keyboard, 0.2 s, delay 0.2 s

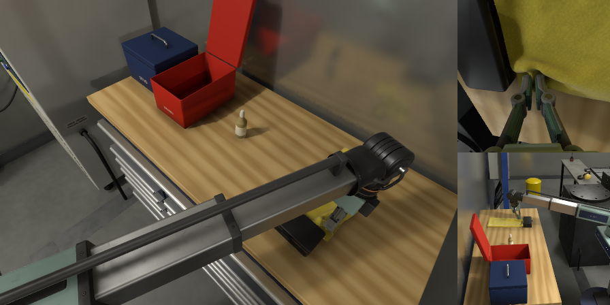R 276 596 264, -17 97 -19, 74 25 63, 4. Base. Camera 624, 2 77 63, 100 -3 0

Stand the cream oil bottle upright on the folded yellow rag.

> d3 r25 w9 i1 e2 l2 z30
